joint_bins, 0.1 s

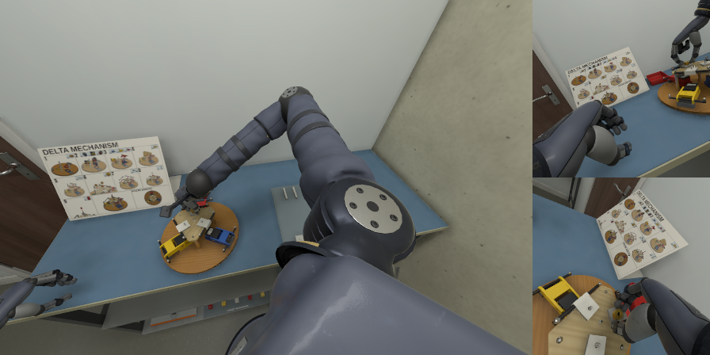R joints 97 52 -123 118 38 -57 88, 516 -215 128, 0 -1 -100, 100 0 0, 20, tips 14 29 125, 24 65 126, 6 63 125, -10 41 58, -22 40 53. L joints 36 31 -31 73 90 -56 -38, 612 143 101, -1 -47 -88, -68 65 -34, 20, tips 15 -30 124, 21 -64 126, 4 -64 125, -12 -65 122, -27 -67 110. Torso joints 798. Base. Head -55 46. Camera 96 -67 661, 40 -57 -72, -82 -57 0

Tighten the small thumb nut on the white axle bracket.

134 131 120 123 142 153 92 53 128 128 128 128 128 128 128 128 128 128 128 129 129 128 129 128 128 128 128 128 128 128 52 128 128 128 128 128 128 128 128 128 128 128 128 128 128 128 128 128 128 128 128 128
